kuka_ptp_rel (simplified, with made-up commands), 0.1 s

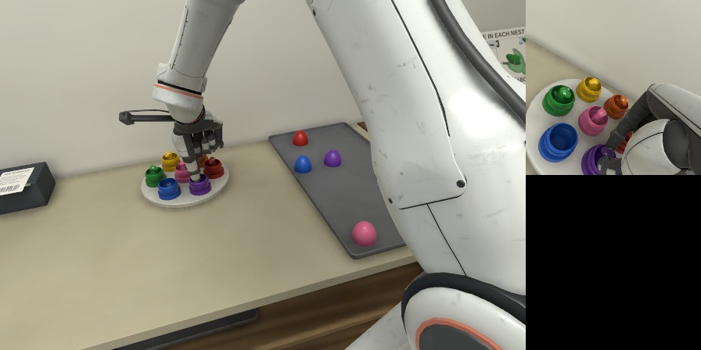R joints 1 33 99 -57 26 66, 743 -54 69, 0 1 -100, 86 -50 -1, 2, tips 22 50 177, 23 84 177, 10 63 94, -14 59 84, -31 58 76. Torso joints 494. Base. Camera 42 215 521, 70 -47 -55, -59 -81 -6

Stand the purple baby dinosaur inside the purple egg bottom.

PTP_REL {A1 0.00, A2 -0.05, A3 0.01, A4 0.08, A5 0.04, A6 -0.11}
GRIP(0.0)
SET_thumb({thumb_x -0.4, thumb_y -0.9, thumb_z -0.1})
